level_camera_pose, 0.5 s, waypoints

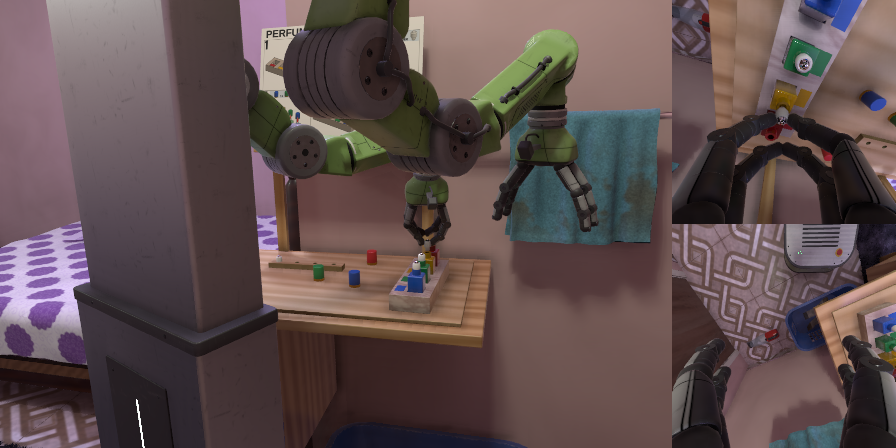R 340 234 927, 1 100 2, -76 0 65, 126, tips 18 -74 147, 18 74 147, -18 74 147, -18 -74 147. L 187 347 1234, 1 97 26, -100 0 3, 10, tips 18 10 147, 18 -16 147, -18 -7 144, -18 4 143. Base. Camera 472, -1 24 97, 100 4 0
R585559482501600502424500565126t500500500i500500500m500500500r500500500 L547587559501597526400500503010t500500500i500500500m500500500r500500500 B500500500

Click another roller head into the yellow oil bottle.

R585559482502600502424500566126 L546589559500597526400499503000t500485493i500522490m500513493r500487493
